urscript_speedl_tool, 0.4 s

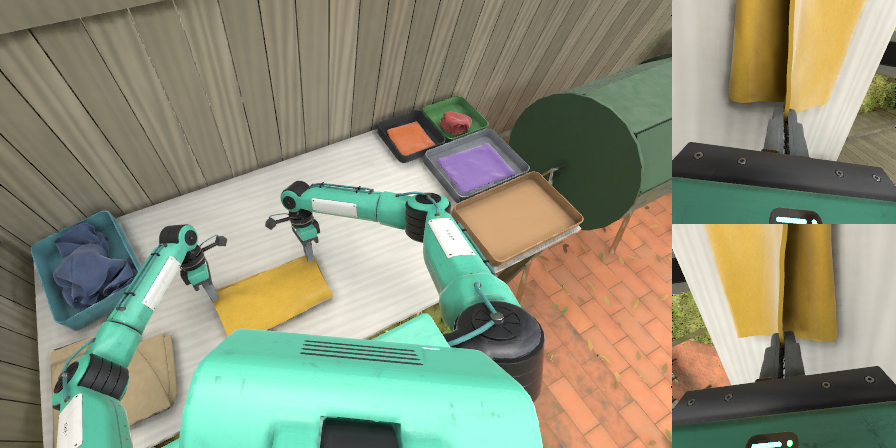R -63 996 506, 15 87 -46, -39 48 78, 3. L -333 995 378, 28 87 -40, 39 -48 -78, 3. Base. Camera 1067, 2 85 53, 100 -2 0

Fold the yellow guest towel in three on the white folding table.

speedl(in_tool([-0.029, 0.071, 0.048, 0.17, -0.01, 0.02]), a=5) # right
rq_move(245) # right
speedl(in_tool([0.026, -0.085, 0.046, -0.18, -0.01, -0.02]), a=5) # left
rq_move(255) # left
set_base([0.000, 0.000, 0.000])
